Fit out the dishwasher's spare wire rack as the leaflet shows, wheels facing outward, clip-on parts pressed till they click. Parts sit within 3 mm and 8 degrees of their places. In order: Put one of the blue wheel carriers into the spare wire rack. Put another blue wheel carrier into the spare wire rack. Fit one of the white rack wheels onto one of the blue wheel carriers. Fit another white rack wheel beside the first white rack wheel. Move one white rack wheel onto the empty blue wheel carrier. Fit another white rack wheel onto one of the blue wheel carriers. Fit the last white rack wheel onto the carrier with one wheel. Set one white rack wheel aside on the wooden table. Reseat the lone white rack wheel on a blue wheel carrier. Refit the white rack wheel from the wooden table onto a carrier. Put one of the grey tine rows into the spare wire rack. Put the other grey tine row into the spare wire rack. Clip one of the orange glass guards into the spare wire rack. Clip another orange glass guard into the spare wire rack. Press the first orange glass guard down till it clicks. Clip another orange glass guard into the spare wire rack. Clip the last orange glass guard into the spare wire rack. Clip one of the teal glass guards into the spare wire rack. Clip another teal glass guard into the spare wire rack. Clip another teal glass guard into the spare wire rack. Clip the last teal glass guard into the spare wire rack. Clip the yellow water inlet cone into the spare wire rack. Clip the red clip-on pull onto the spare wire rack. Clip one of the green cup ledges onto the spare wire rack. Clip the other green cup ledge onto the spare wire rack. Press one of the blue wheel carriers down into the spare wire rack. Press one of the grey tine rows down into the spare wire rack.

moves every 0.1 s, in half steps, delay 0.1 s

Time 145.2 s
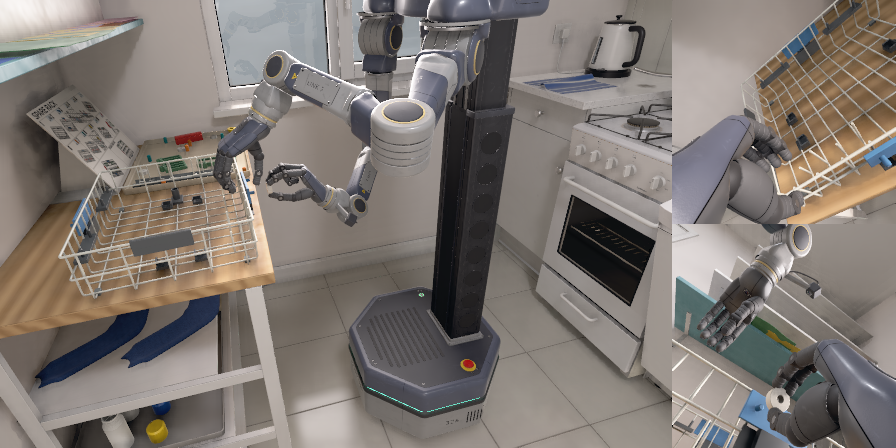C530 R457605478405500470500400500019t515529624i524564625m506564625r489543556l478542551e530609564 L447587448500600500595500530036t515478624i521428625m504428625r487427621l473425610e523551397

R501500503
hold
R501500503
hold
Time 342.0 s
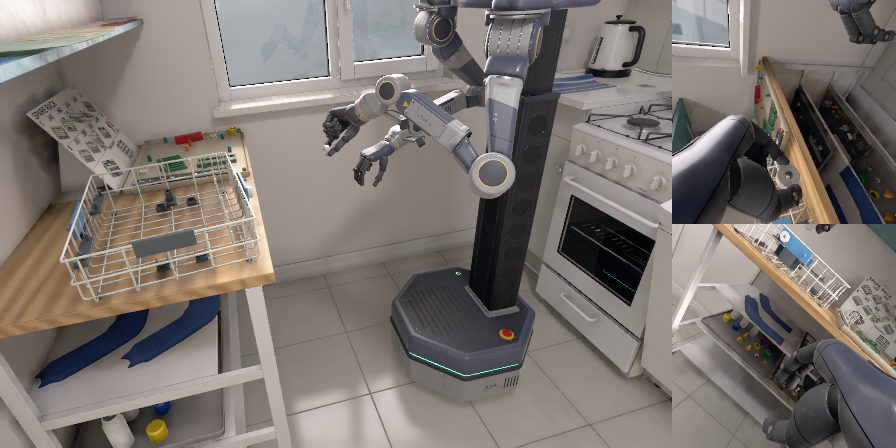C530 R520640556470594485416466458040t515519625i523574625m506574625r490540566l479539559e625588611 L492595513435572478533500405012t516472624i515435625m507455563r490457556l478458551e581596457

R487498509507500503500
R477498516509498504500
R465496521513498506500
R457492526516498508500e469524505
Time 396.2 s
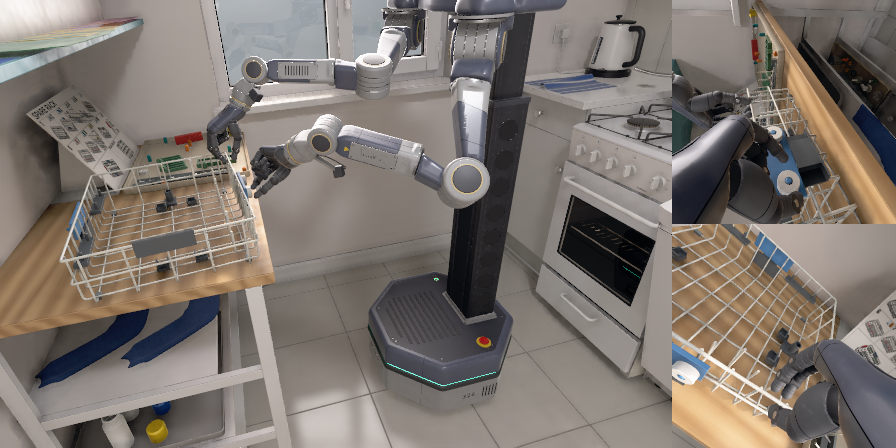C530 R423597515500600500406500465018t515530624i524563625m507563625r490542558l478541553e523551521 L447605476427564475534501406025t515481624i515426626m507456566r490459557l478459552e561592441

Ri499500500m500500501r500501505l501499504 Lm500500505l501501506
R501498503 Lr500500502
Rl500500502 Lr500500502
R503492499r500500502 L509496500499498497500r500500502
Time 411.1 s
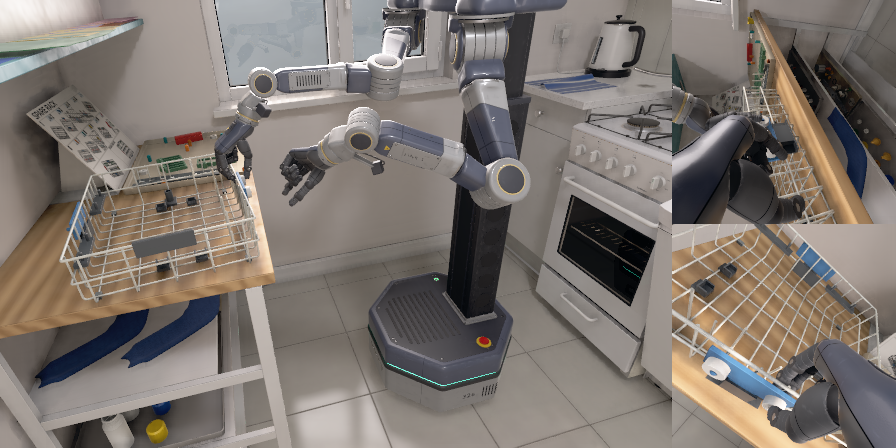C530 R434602492508600503407509465012t515531624i523559626m507559626r490540562l479539556e529552519 L469602460435572475536500407028t514483624i516424626m506457574r490460566l479461560e579593441

Ri500496498r500500497l500500498
Rt501513496i499495498m499493497r500500497l500500498
R501498503502500496500t502520493i499491497m500490496r500501498l500501498
R498498504503500490500t502523492i498490497m500489495
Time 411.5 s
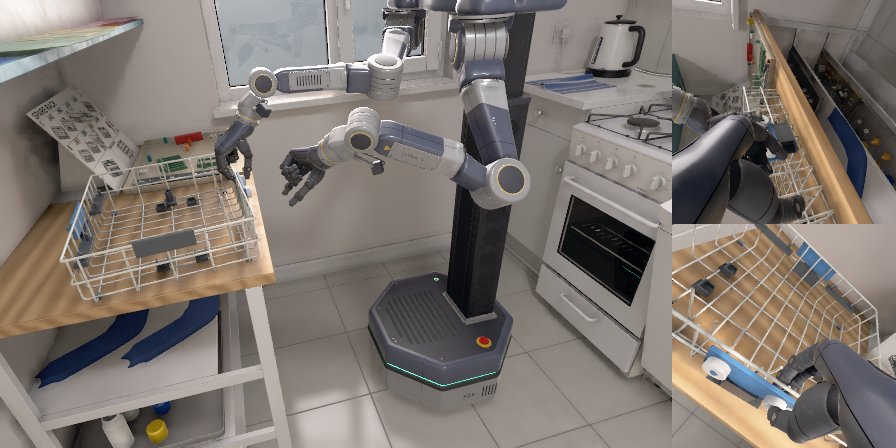C530 R434602492509600503407509465012t515531624i523559625m506559625r490540559l479539553e529552519 L469602460435572475536500407028t514483624i516424626m506457574r490460566l479461560e580593441

R499498502504500487500r500501499l500501499
R499498502504500487500i498490496m499488495r499501499l500501499
R499498502506500487500
R499498502506500487500
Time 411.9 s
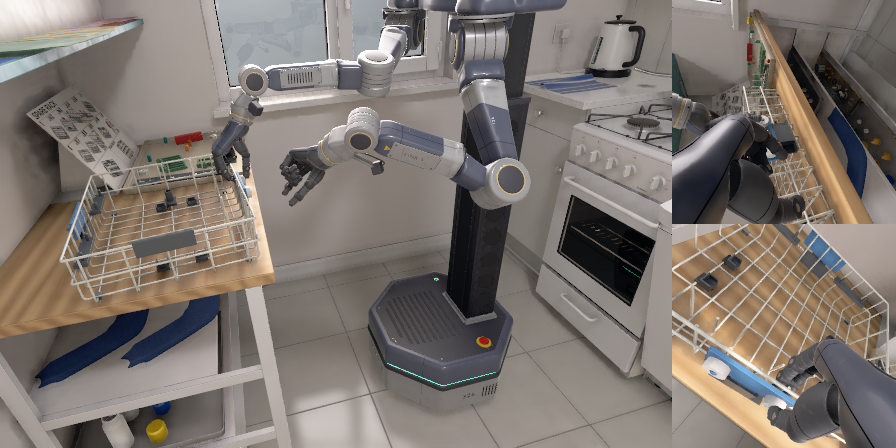C530 R434602492518598507408519465011t515531624i523558625m507558625r490541557l478541552e524550520 L469602460435572475536500407028t514483624i516424626m506457574r490460566l479461560e579593441

R499498502504500487500i499491497m499489495r500501499l500501499
R501498503503500488500t502524491
R501496503502500492500t502524491r500501499
Rr500501499
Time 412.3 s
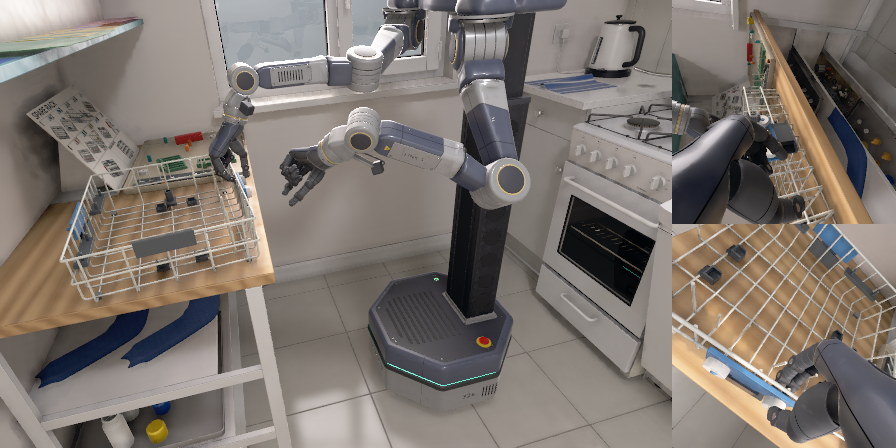C530 R433602492526596510410528466012t515531625i524558625m507558625r490542556l478542551e517547522 L469602460435572475536500407028t514483624i515424626m506457574r490460566l479461560e580593441

R503498504
hold
Rr500501500
hold
hold
Rm499489495
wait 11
Rm499490496
hold
hold
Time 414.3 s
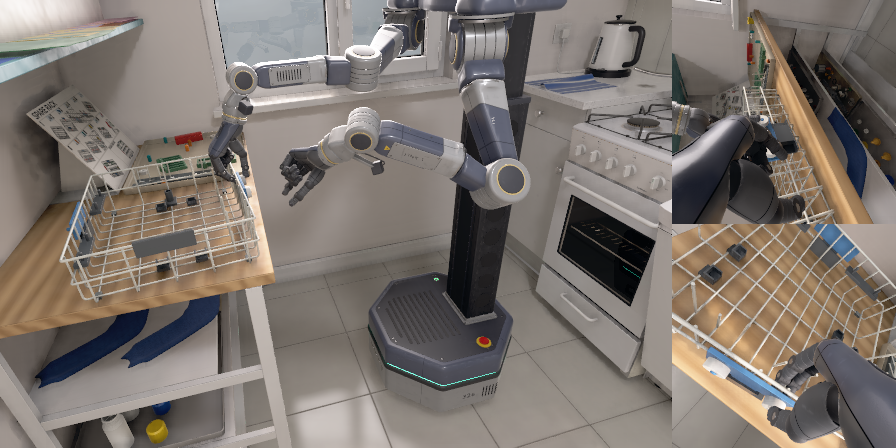C530 R433602492527596510410529466012t515531625i524558625m506558625r490543556l478542551e516547523 L469602460435572475536500407028t514483624i516424626m506457574r490460566l479461560e580593441

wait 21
Rm500490496
hold
Rt502525490i498490496
R503500504499500502500t503533485i497486494m499485493
R503502504497500505500t503534484
R503504504497500510500
R501506503497500510500
R499510502496500509500e516508494
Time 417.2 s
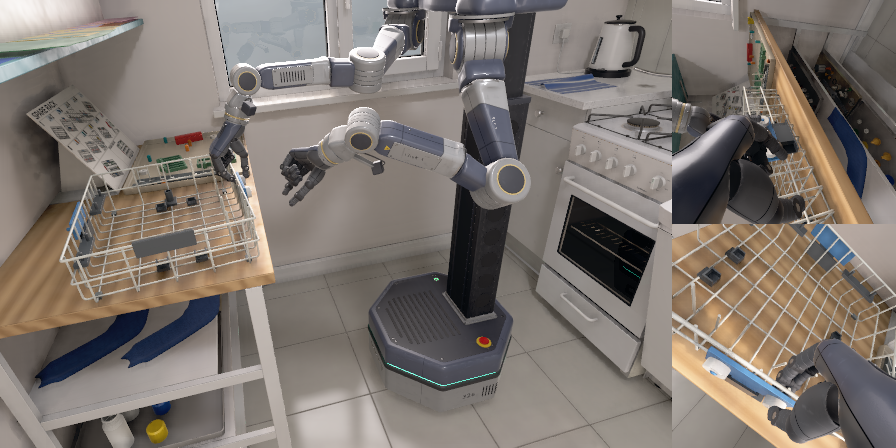C530 R433602492522597509409524465011t515531624i523558624m506558625r490543556l478542551e519548522 L469602460435572475536500407028t514483624i515424626m506457574r490460566l479461560e580593441

R496512503496500509500e513506495
R496514500497500505500m499488494
R492518498i499489496
Rm499489495
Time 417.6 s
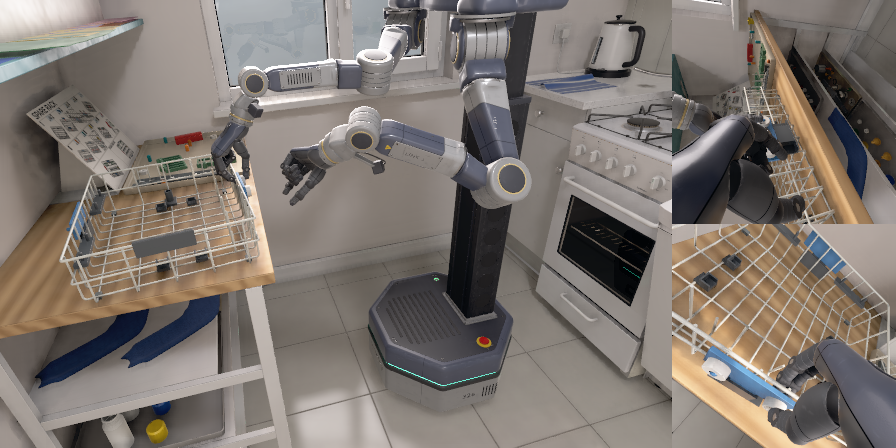C530 R433603492516599506408517465011t514530624i523556624m506556624r490543556l478542551e522549520 L470602460435571475536500407028t514483624i515424626m506457574r490460566l479461560e579593441

Rt505536485i498489496m499488494
hold
hold
R500508504
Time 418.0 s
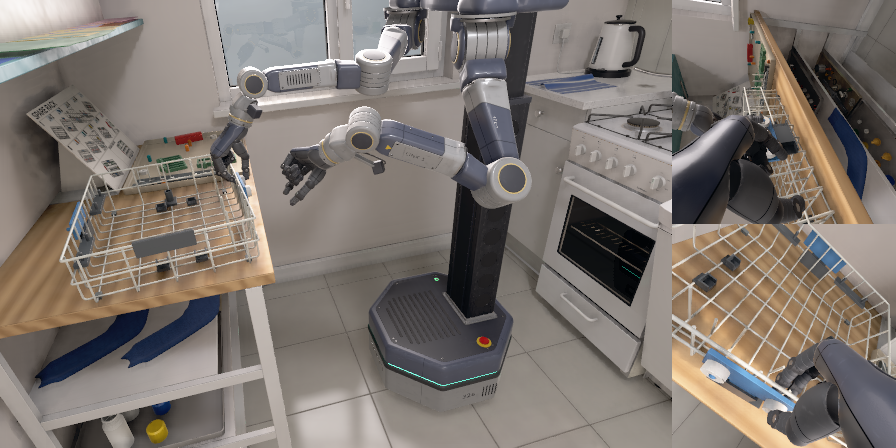C530 R433603492516599506408517465010t514528625i523553623m504553623r490543556l478542551e521549521 L470602460435571475536500407028t514483624i516424626m506457574r490460566l479461560e579593441

R504500506
R506496505
R508494506t503528490i499492496m501490495
R508492506t501509498i500496499m501496498
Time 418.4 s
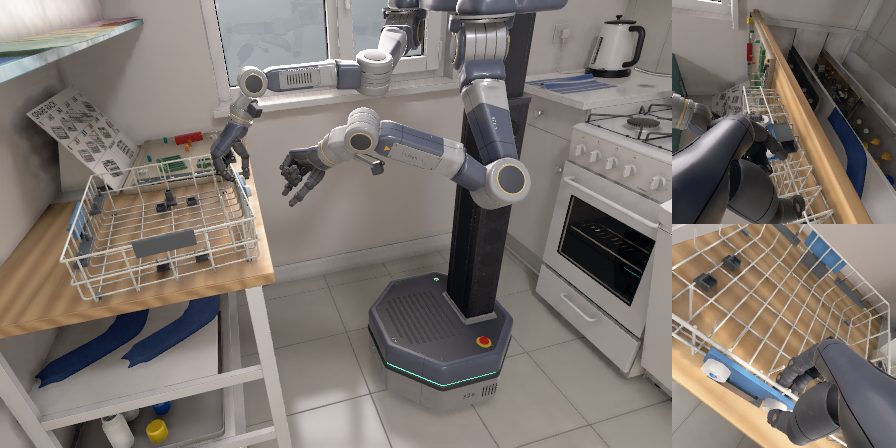C530 R433603492516598506408517465010t514529625i523555624m504555624r490543556l478542551e523549520 L469602460435572475536500407028t514483624i516424626m506457574r490460566l479461560e579593440

Rt500498500i500499499m500499499
Rt500497500i499500499m499501499
Rt499496499i499502499m499502499
Rt499496500i500503500m499503500
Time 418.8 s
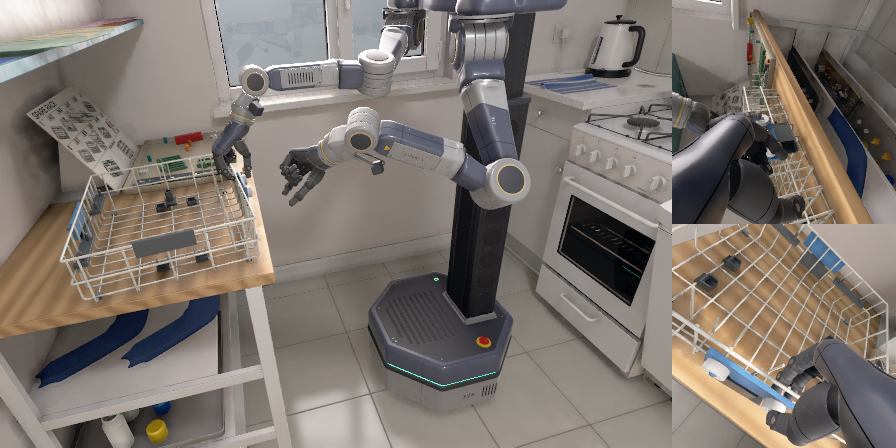C530 R434602492516599506408517465015t514526625i523556624m504556624r490543556l478542551e524549520 L469602460435572475536500407028t514483624i515424626m506457574r490460566l479461560e579593441

Rt500491500i500514501m500515501r500498503l500498504
Rt501490500i501523501m502519501l500499503
Rt501494500i500524501r500498507l501498506
Ri501511501r500500504l501500503
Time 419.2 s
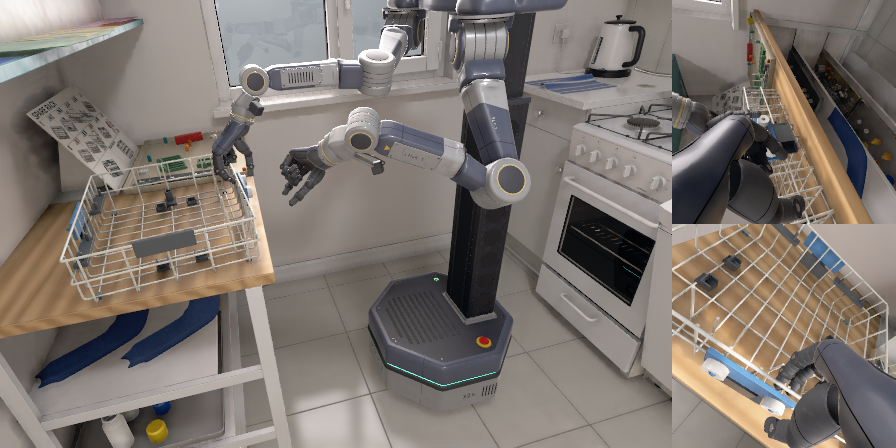C530 R434602492516598506408517465037t514518625i523570625m504570625r490542558l478541553e524549520 L469602460435572475536500407028t514483624i516424626m507457574r490460566l479461560e580593441

Ri500500501m501502501r500500503l500500503
R504490502499500502500i500495500r500500502l500500502
R503478504498500504500i500496500
R503460504497500507500m501500500r500500502
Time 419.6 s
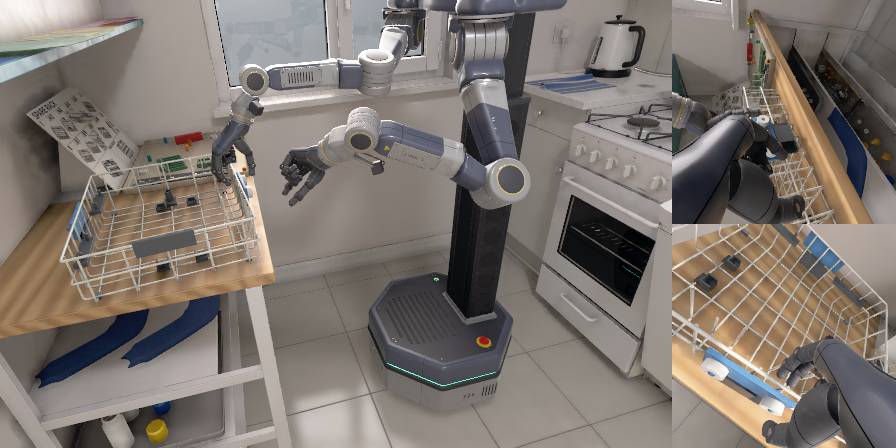C530 R434601492516599506408517465047t515516625i523579626m506577626r490541563l478540557e524549520 L469602460435572475536500407028t514483624i516424626m506457574r490460566l479461560e580593441

R503446504497500510500r500500502l500500501
R498454514497500510500
R484474534497500507500r500499501l500499501e496490498
R475490548497500505500e485492504 L497498507502502496500
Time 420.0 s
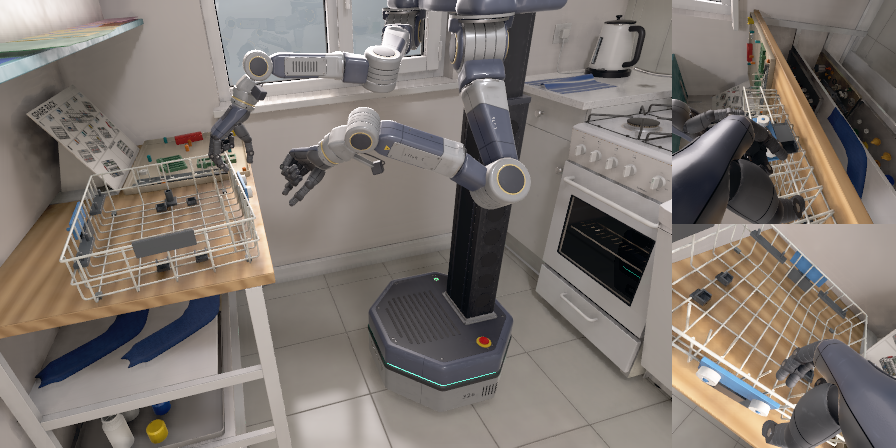C530 R433592493509599504407510465046t515516625i524577626m507577626r490541565l478540559e527547518 L469602460435572475536500407028t514483624i516424626m506457574r490460566l479461560e580593441

R469496554498500504500e479498507 L490494515506502492500t500499500
R469498554498500504500e478500509 L482492524513502486500
R470498552497500505500e478500509 L473492534518502482500i499501500
R470494552497500505500 L468488538518504480500
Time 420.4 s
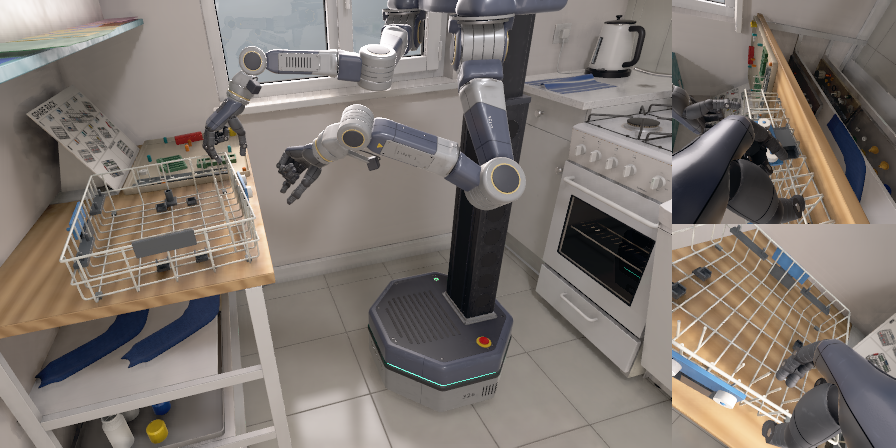C530 R427591504506600502407507464046t515516625i524577626m507577626r490540566l478539559e524546519 L467602463439577480535503406028t515483624i516424626m506457574r490460566l479461560e574591437

R472496553498500504500 L468486538519504478500i500501500
R472496553498500504500 L467486537519504478500
R473498551499500506500 L467486537519504478500t500499500
R478498545499500506500 L468488538519504478500
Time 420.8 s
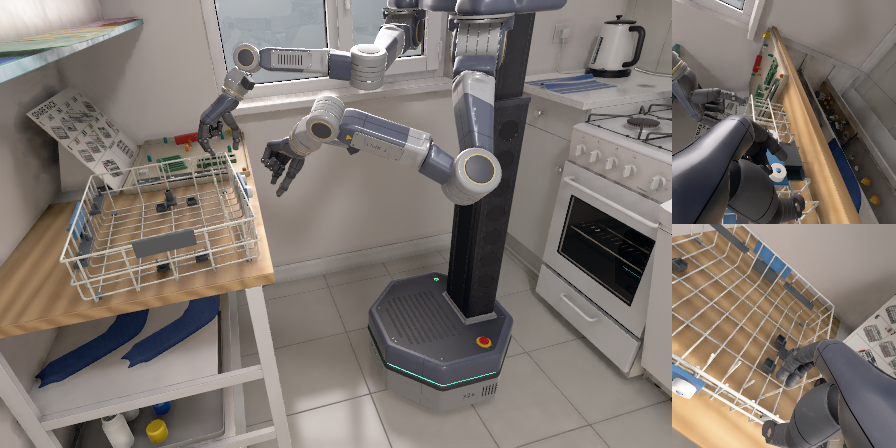C530 R420590514503600501407503464046t515516625i524577626m507577626r490540566l478539559e519546521 L460600471452588493533511406027t515482624i515425626m507457574r490460566l479461560e560584432

R484496534498500504500 L467488540518504480500i500501500
R490498520 L466488539518504480500
R497498510 L467488537519502478500
L467488535518502480500
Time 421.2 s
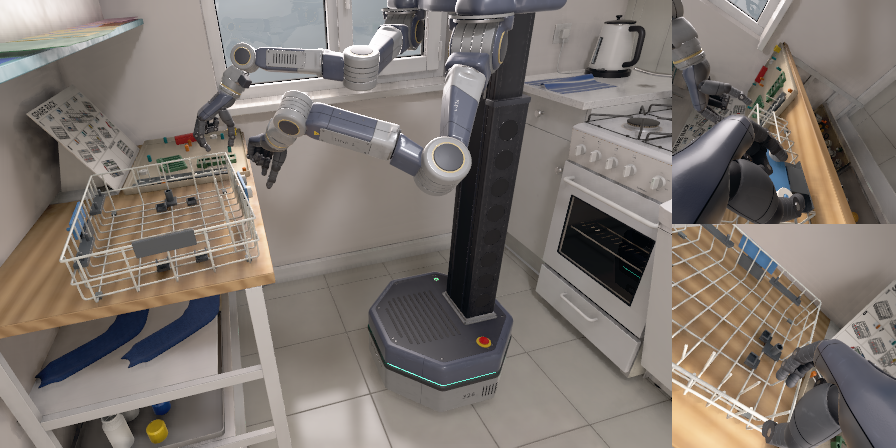C530 R416590522500600500407500464046t515516625i524577626m507577626r490540566l478539559e515546523 L453598480468594508533519407026t515482624i515425626m507457574r490460566l479461560e546578433

L467492537518504482500
L463500540512502488500
L460506541e455482525
L465510536e463484522
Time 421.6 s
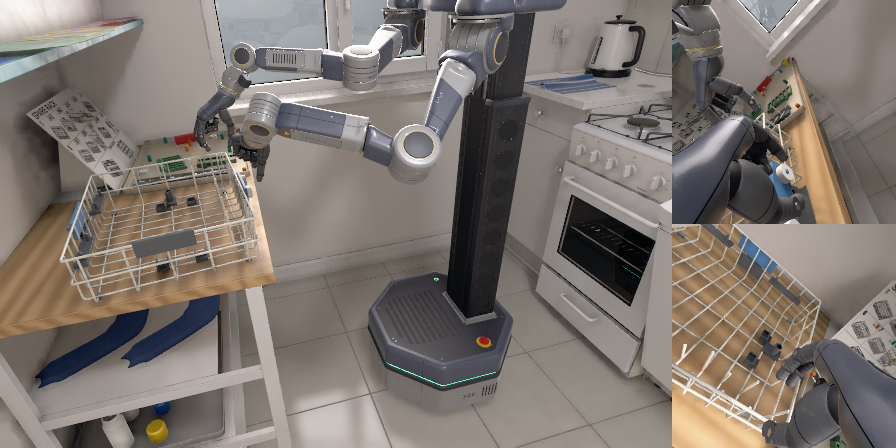C530 R416590522500600500407500464046t515516625i524577626m507577626r490540566l478539559e515546523 L446597488481596520534526410026t515482624i515425626m507457574r490460566l479461560e534573438

L471510528
L482508518
hold
L501500503
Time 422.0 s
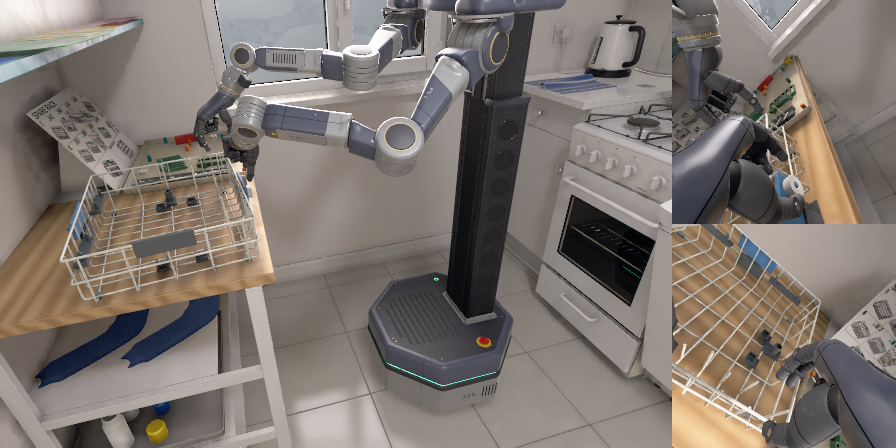C530 R416590522500600500407500464046t515516625i524577626m507577626r490540566l478539559e515546523 L439599494481596520534526410026t515482624i515425626m507457574r490460566l479461560e528571442

hold
Li500502500
L500502500t500497500i500504500
L496510498t501493499i501508499m500500499r500500499l500499498
L494516499t500497500i500503500m499500500r501500500l500500499
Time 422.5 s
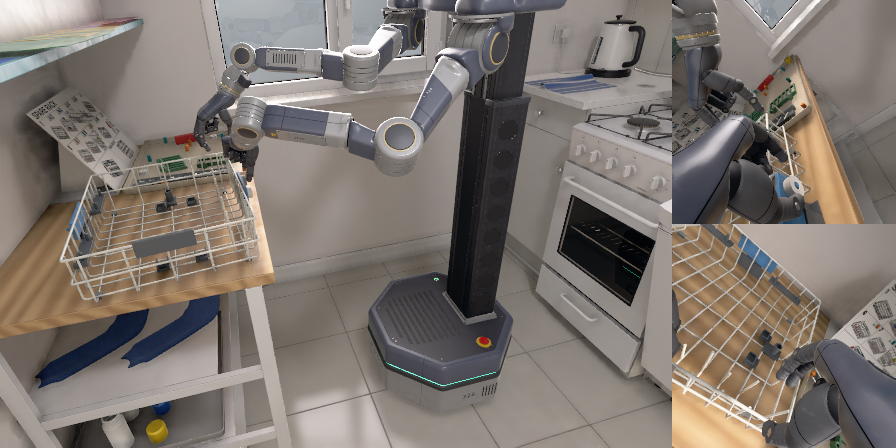C530 R416590522500600500407500464046t515516625i524577626m507577626r490540566l478539559e515546523 L439599494481596520534526410024t515481624i515427626m507457574r490460566l479461560e528571442

L496516500i499498500m500500501r500500501l500500501
L498514499t500502500i499496500m500500501r500500501l500500501
L499512502t500501500
L499510502
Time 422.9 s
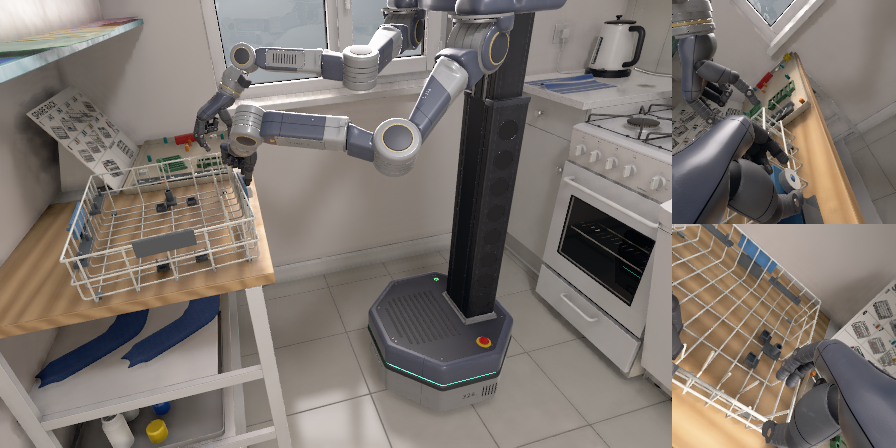C530 R416590522500600500407500464046t515516625i524577626m507577626r490540566l478539559e515546523 L437603493481596520534526410021t515478624i515429626m506457574r490460566l479461560e527572443

L501506503
hold
hold
Lt500499500
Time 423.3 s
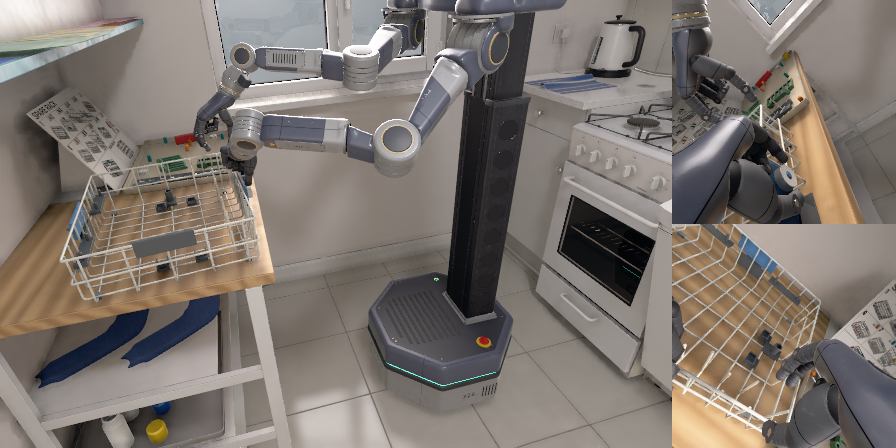C530 R416590522500600500407500464046t515516625i524577626m507577626r490540566l478539559e515546523 L437605493481596520534526410022t515479624i515428625m506457574r490460566l479461560e527572444

L502496501t500491500i500509500
Lt500497500i500503500r500500499
Lt501494499i501506499m500500497r500500497l500500498
Lt500496500i500505500m499500500r499500500l501500500
Lt500497500i500504500m500500501r500500501
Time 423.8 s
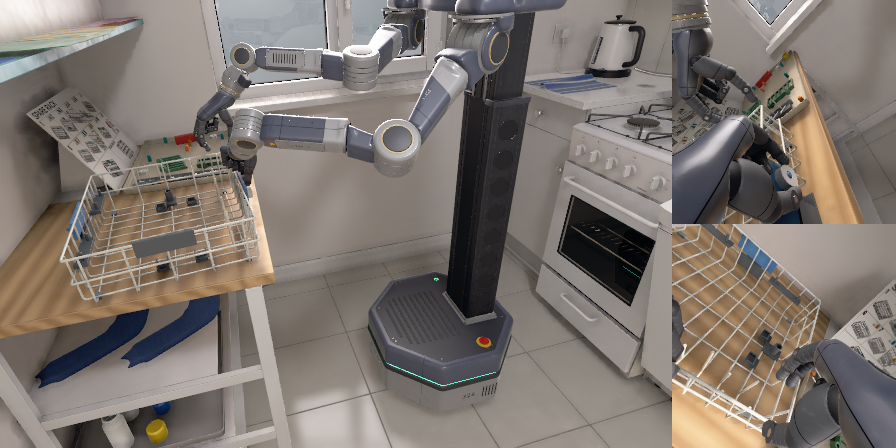C530 R416590522500600500407500464046t515516625i524577626m507577626r490540566l478539559e515546523 L437605493481596520534526410014t515474624i515432625m506457574r490460565l478461559e527572444

Lt500499500i500502500m500500501r500500501
Lt500496499i500504498m500500497r500500497l500500498
hold
Lt500493499i500507499m500500497r500500497l500500497
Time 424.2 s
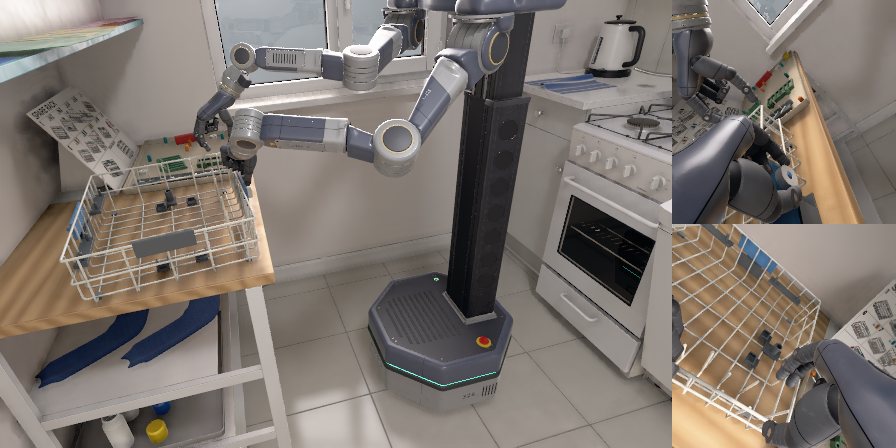C530 R416590522500600500407500464046t515516625i524577626m507577626r490540566l478539559e515546523 L437604493481596520534526410013t515473624i515434625m506457573r490460565l479461559e527572444

Li501506499m500500497r500500497l500500498
Lm500500497l500500498
L503498504m500500497r500499498l500499498
L505498504
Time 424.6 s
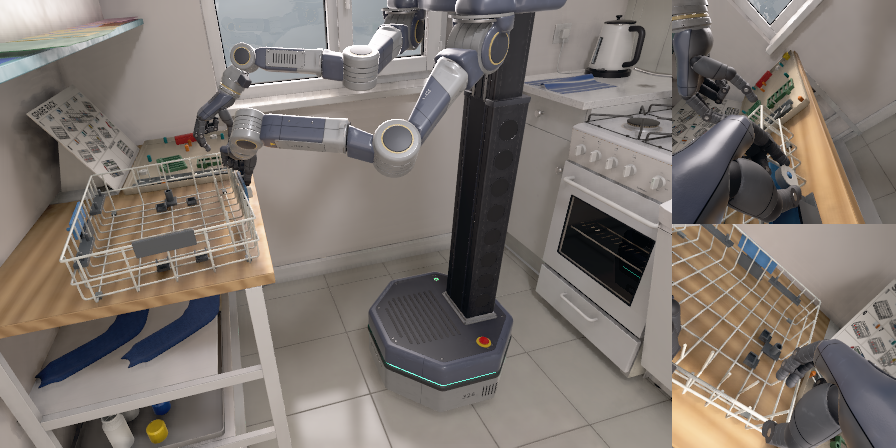C530 R416590522500600500407500464046t515516625i524577626m507577626r490540566l478539559e515546523 L437604493481596520534526410012t515472625i515434625m506457569r490460561l479461556e527572444

L507498503
L507498503m500499499r500499499l500500499
hold
hold
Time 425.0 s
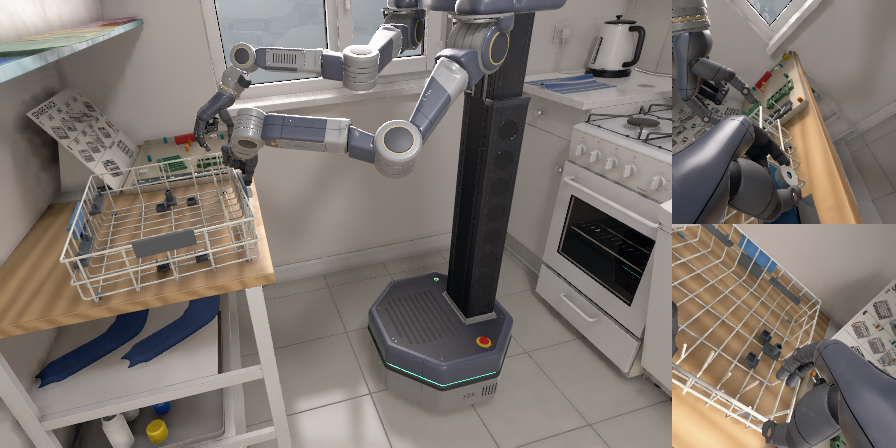C530 R416590522500600500407500464046t515516625i524577626m507577626r490540566l478539559e515546523 L438604493481596520534526410012t515472625i515434625m506456567r490459560l478460554e528573444

hold
Lt500497499i500503499
Lt500501500i500501500
Lt500502500i500499500
Lt500503500i500497500
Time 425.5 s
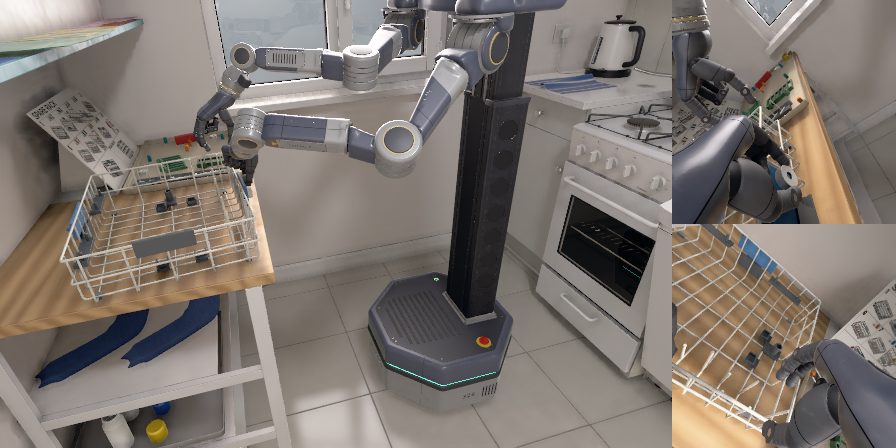C530 R416590522500600500407500464046t515516625i524577626m507577626r490540566l478539559e515546523 L438604493481596520534526410014t515474625i515434625m506456566r490458559l478460554e528573444

Lt500503500i500496500
Lt500503500
Lm500501503r500500502l501501502
Lm500501505l501502503
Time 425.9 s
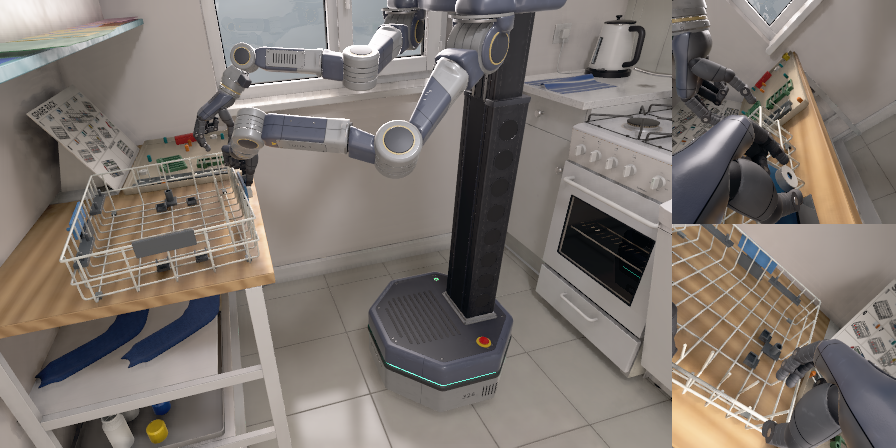C530 R416590522500600500407500464046t515516625i524577626m507577626r490540566l478539559e515546523 L438604493481596520534526410019t514477625i515430625m506456566r490458559l478460554e528573444

Lm500500506
L499498502m500500502r500500502l500500502
L497498501m500500502l500500502
L497500501m500500502r500500502
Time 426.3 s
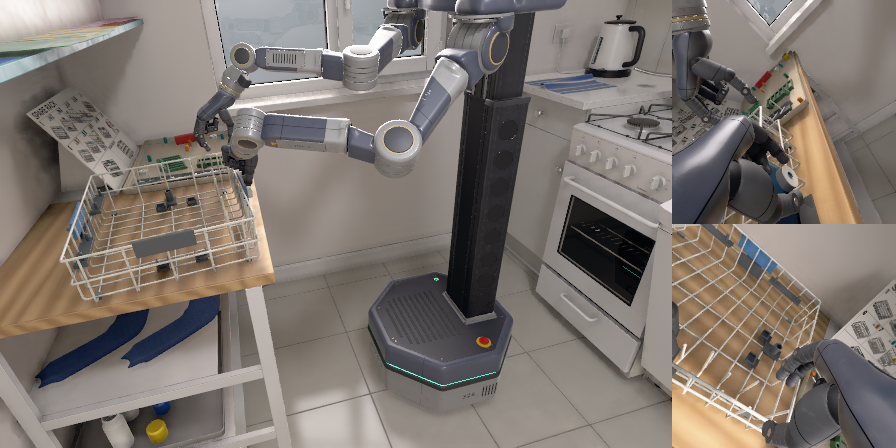C530 R416590522500600500407500464046t515516625i524577626m507577626r490540566l478539559e515546523 L437604493481596520534526410020t514478625i515429625m506457572r490458562l479461557e528573444

Lr500500502l500500502
Lm500500502
Lt501495500i500504500r500501502
Lt501494500i500505500
Li500505500
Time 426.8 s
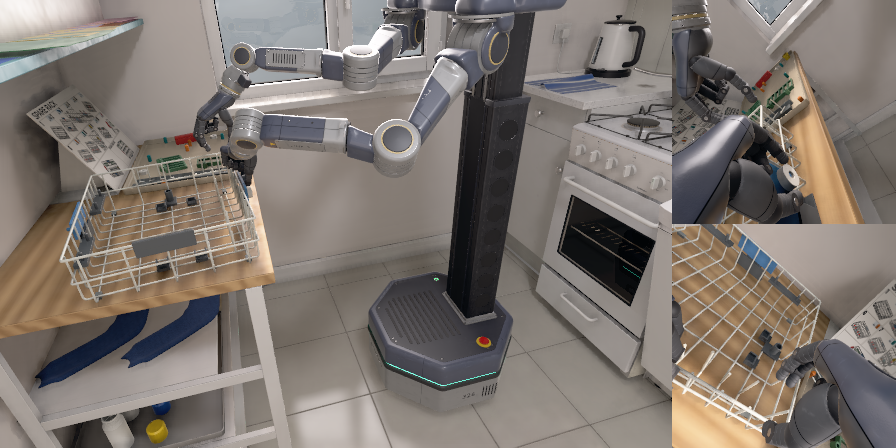C530 R416590522500600500407500464046t515516625i524577626m507577626r490540566l478539559e515546523 L437605493481596520534526410018t515477625i515430626m506457574r490459565l479461559e527572444

Lt500495500i500505500
L501498503t500498499i500503499
Lt501493498i501507498m500500498r500500499l500499499
Lt501489497i502510497m500500497r500500497l501500497
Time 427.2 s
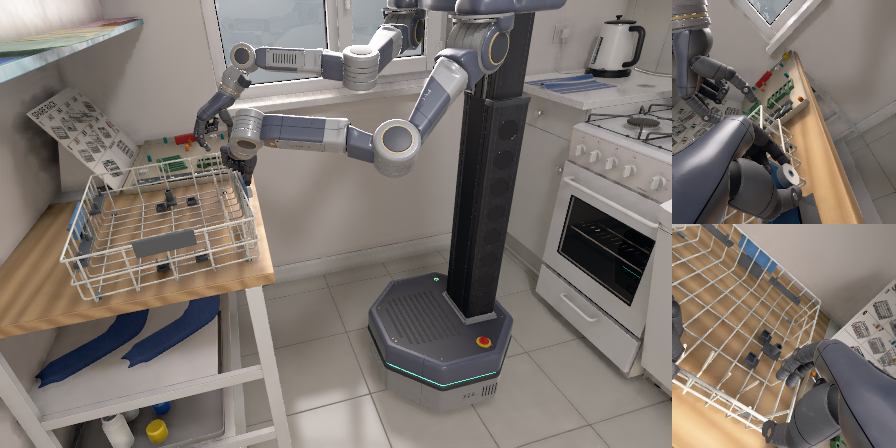C530 R416590522500600500407500464046t515516625i524577626m507577626r490540566l478539559e515546523 L437605493481596520534526410013t515473625i515434626m506457574r490460566l479461559e527572444

Lt501488497i502511497m500500497l501499497
Lt501488497i501511497m500500497r500500497
Lm500500497r500500497l500500498
Lm500500497l500500498
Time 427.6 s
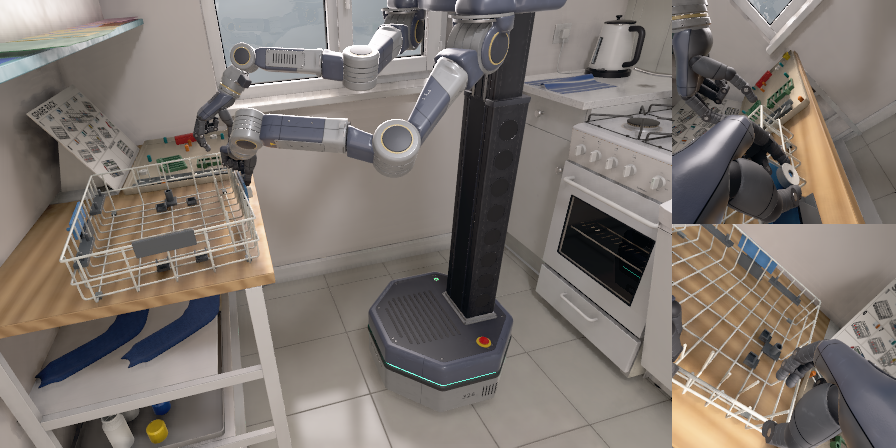C530 R416590522500600500407500464046t515516625i524577626m507577626r490540566l478539559e515546523 L437605493481596520534526410011t515472624i516435625m507457571r490459563l479460556e527572444

Lm500500497r500500497l500500498
hold
L504498502m500500497r500499497l500499498
L507498503
L513498506m500500497l500499498
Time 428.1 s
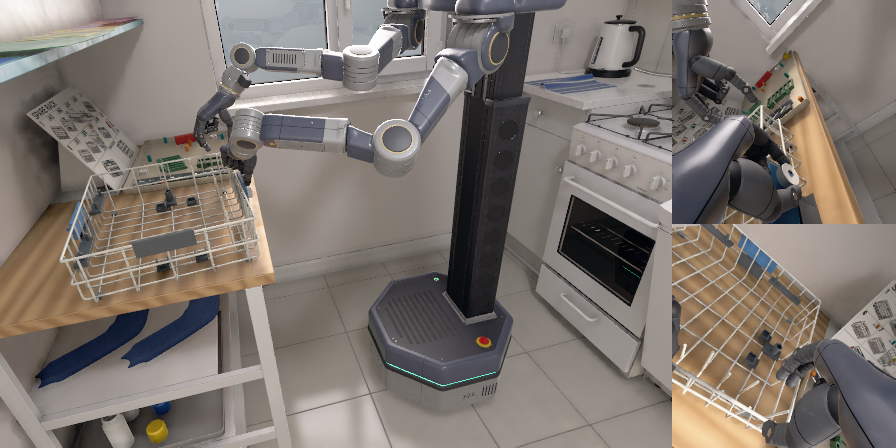C530 R416590522500600500407500464046t515516625i524577626m507577626r490540566l478539559e515546523 L437605493481596520534526410011t515472624i515435625m507457567r490459559l479460553e527572444

L520496510m500499498r500499498
L523494511
L519488507
L511480505
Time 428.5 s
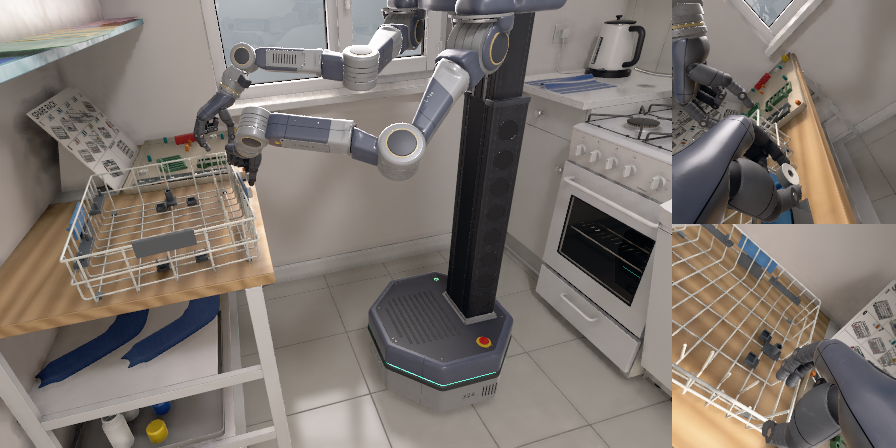C530 R416590522500600500407500464046t515516625i524577626m507577626r490540566l478539559e515546523 L440604495481596520534526410012t515472624i515435625m507456564r490458556l479459551e530574443

L506474505e495486491
L506472505
L505472503
L502472501
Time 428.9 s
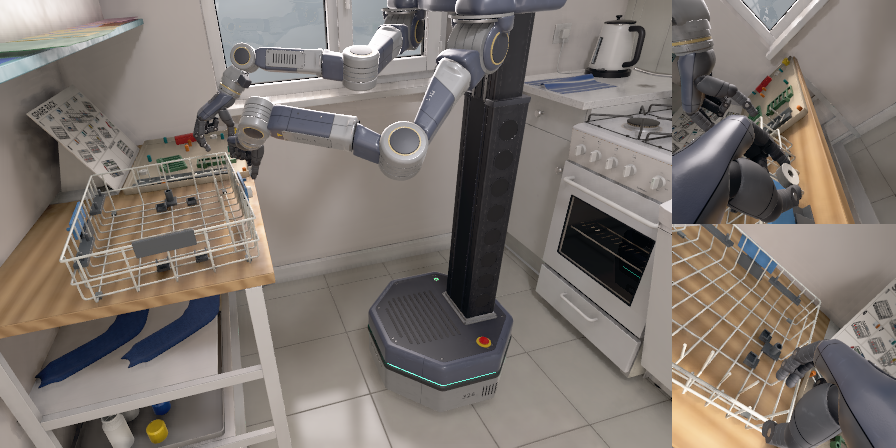C530 R416590522500600500407500464046t515516625i524577626m507577626r490540566l478539559e515546523 L442599495481596520534526410012t515472624i515435625m507456564r490458556l479459551e530573441

L499472502
L501474503
L501474503
L502472501
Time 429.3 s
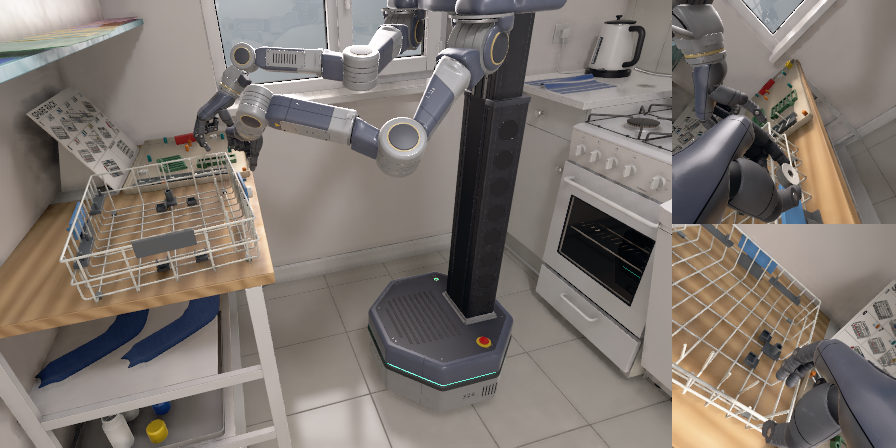C530 R416590522500600500407500464046t515516625i524577626m507577626r490540566l478539559e515546523 L442594495481596520534526410012t515472624i515435625m507456564r490458556l479459551e529570440

L501472503
L501472503
L503476504
L502484501
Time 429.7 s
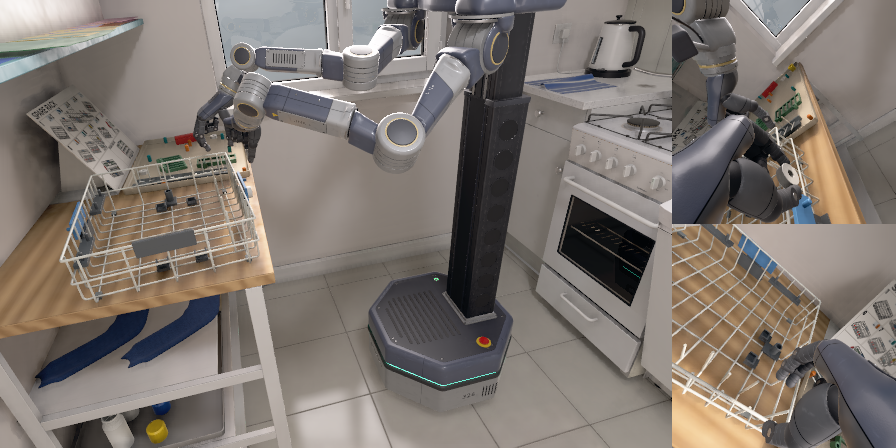C530 R416590522500600500407500464046t515516625i524577626m507577626r490540566l478539559e515546523 L442588495481596520534526410012t515472624i515435625m507456564r490458556l479459551e528568440

L502492501
hold
hold
hold
B502502498
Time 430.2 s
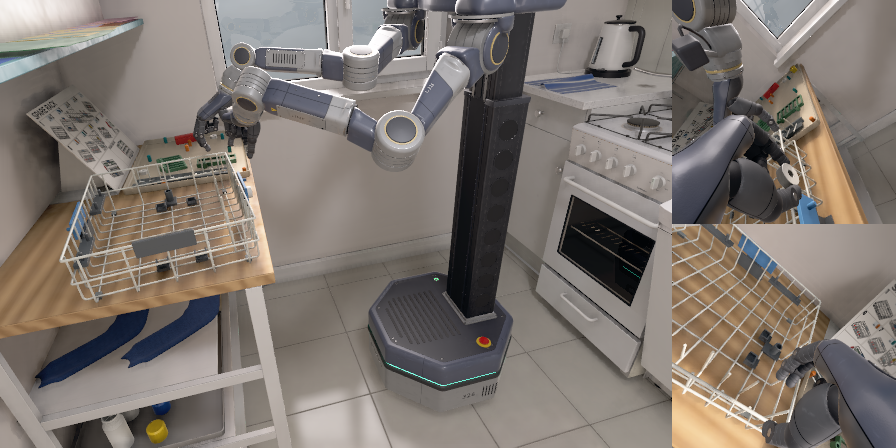C530 R416590522500600500407500464046t515516625i524577626m507577626r490540566l478539559e515546523 L442586495481596520534526410012t515472624i515435625m507456564r490458556l479459551e527567439

B507507493
B515514485
B523522476
B531528469
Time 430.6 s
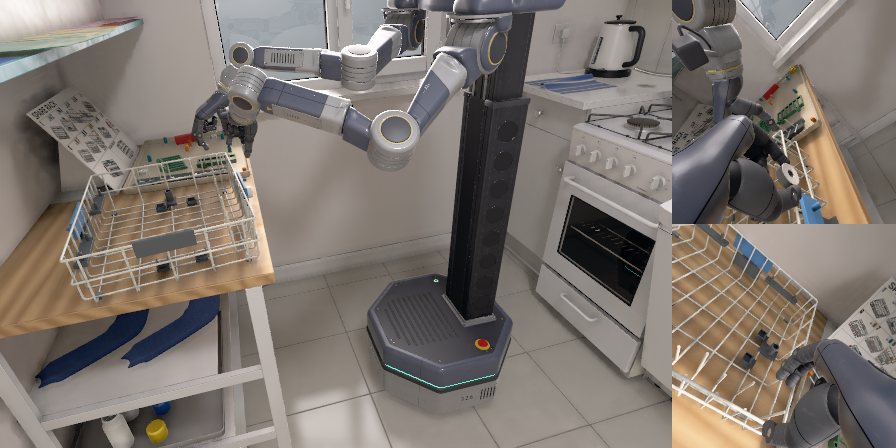C530 R414589523500600500406500466046t515516625i524577626m507577626r490540566l478539559e512546521 L439585496481596520532526409012t515472624i515435625m507456564r490458556l479459551e523567437

B537534463
B542538458
B546541453
B549543451
